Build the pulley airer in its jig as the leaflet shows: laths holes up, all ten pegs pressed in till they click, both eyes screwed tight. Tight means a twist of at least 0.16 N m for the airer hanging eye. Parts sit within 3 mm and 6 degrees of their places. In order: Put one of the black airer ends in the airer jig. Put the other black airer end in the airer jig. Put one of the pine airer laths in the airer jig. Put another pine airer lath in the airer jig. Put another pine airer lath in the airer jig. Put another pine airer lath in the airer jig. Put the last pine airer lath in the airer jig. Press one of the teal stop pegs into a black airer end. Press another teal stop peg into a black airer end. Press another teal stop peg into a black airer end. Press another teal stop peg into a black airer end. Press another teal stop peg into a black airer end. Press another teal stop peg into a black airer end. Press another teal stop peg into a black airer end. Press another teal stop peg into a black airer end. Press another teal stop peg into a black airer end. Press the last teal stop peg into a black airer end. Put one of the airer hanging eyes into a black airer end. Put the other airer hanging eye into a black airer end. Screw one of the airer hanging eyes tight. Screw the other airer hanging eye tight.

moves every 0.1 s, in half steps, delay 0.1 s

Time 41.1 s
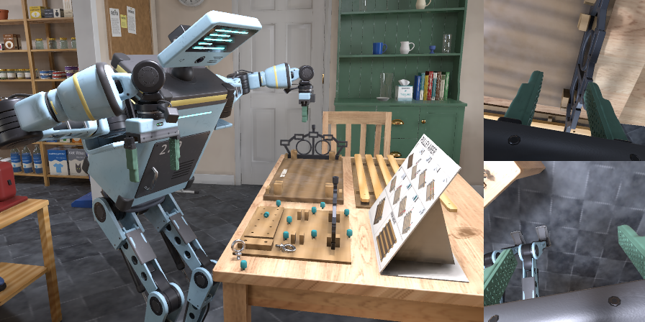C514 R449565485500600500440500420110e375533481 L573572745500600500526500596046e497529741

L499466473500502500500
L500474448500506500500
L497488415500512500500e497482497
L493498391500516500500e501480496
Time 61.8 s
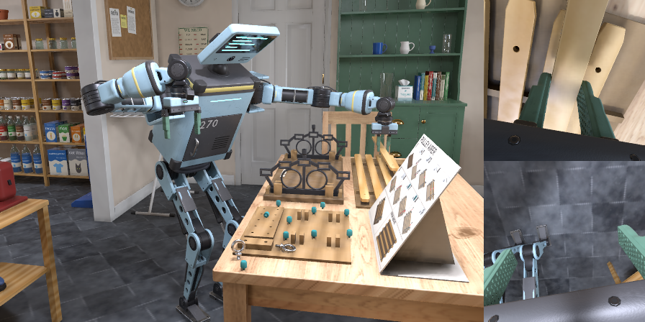C514 R449565609500600500424500435110e376533621 L664611740500600500598500480029e598550779

hold
hold
hold
L497482500
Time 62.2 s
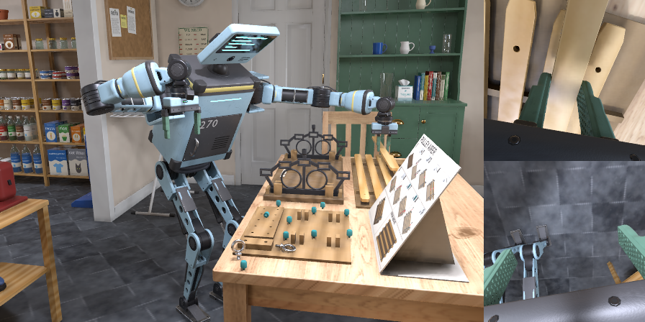C514 R449565609500600500424500435110e376533621 L664610740500600500598500481029e598550779

L493464499
L474456491
L449458480
L427464471500502500500
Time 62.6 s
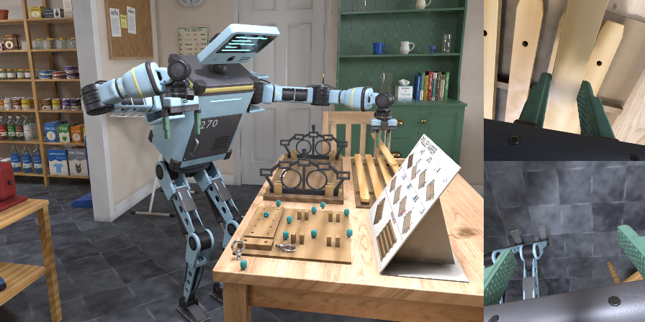C514 R449565609500600500424500435110e376533621 L660603739500600500598500481029e598547786

L414472465502504501500
L406476461502504501500
L406476461502504501500e496490523
L407476464502504501500e497490516
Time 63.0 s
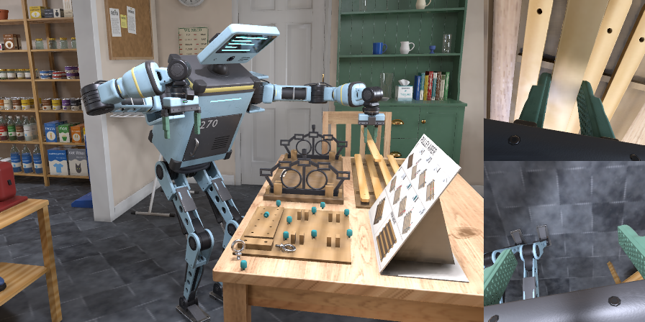C514 R449565609500600500424500435110e376533621 L641597731501600501598499479029e596546794

L405474463502504501500e498494509
L407476464502504501500e500496500
L407476464502504501500e501496496
L407474464502504501500e503496487
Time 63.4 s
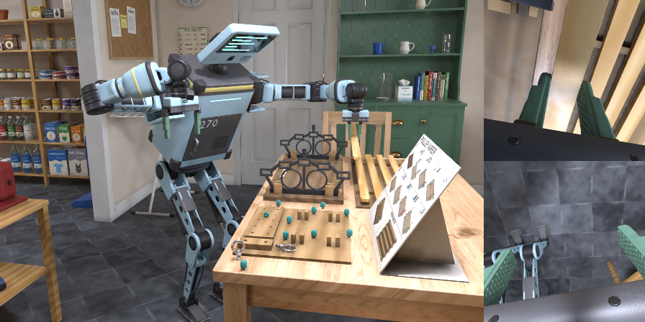C514 R449565609500600500424500435110e376533621 L621592724501600502597499476029e596545795

L405476463502504501500e506494478
L407476464502504501500e506492471
L407476464502504501500e507494464
L406474461502504501500e508494454
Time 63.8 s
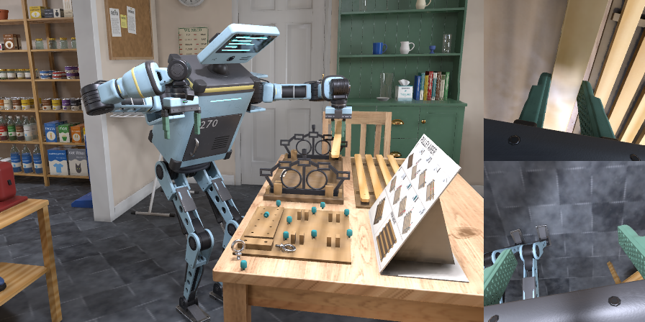C514 R449565609500600500424500435110e376533621 L601586716502600504597499474029e597543789

L408478463502504501500e508496448
L419488462e505494446
L437504466502502501500
L463518473
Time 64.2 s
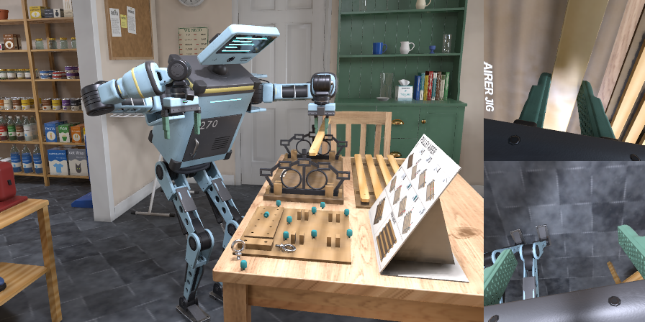C514 R449564609500600500424500435110e376533621 L582583708502600504596499472029e598543778

L483528480
L495518490
hold
L500500500
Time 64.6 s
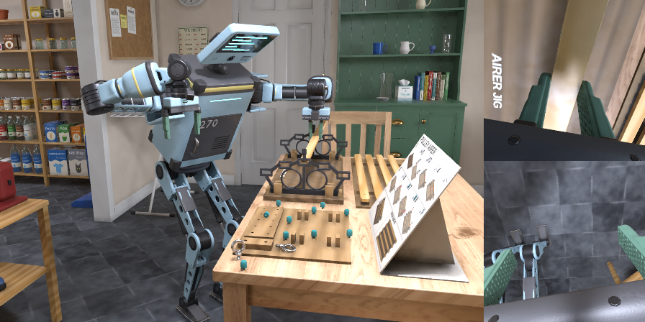C514 R449565609500600500424500435110e376533621 L578587705501600505596500472029e598545775

hold
hold
hold
L498498490
L494498482
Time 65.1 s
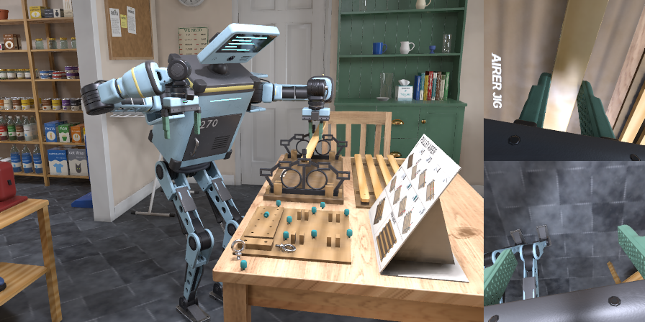C514 R449565609500600500424500435110e376533621 L578587704501600505596500472029e598545774

L496502483
L499506489
L499502492
L497498492
